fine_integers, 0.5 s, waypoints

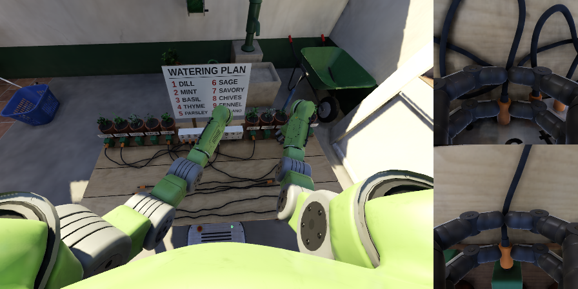R 545 -428 43, -3 -5 -100, 2 100 -5, 0, tips 19 -8 131, 18 7 130, -18 11 130, -18 -11 130. L 549 20 41, -1 31 -95, -1 95 31, 0, tips 19 8 131, 18 -6 131, -18 -12 129, -18 10 129. Base. Camera 104 -7 762, 52 -3 -85, -6 -100 0
54537,-42763,4277,-269,-31063,783,0,1866,-816,13092,1842,691,13045,-1842,1101,12954,-1842,-1148,12964,54942,2025,4134,247,-30962,-4925,0,1879,828,13124,1842,-643,13052,-1842,-1245,12917,-1842,1020,12915,0,0,0

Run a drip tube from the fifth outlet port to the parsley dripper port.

55113,-42769,4292,-277,-31072,784,0,1851,1190,11395,1842,-2253,10444,-1842,-1621,10772,-1842,1706,10710,54809,2057,4043,254,-30931,-4924,0,1859,-1222,11448,1842,2257,10461,-1842,1499,10797,-1842,-1689,10783,-22,1,2
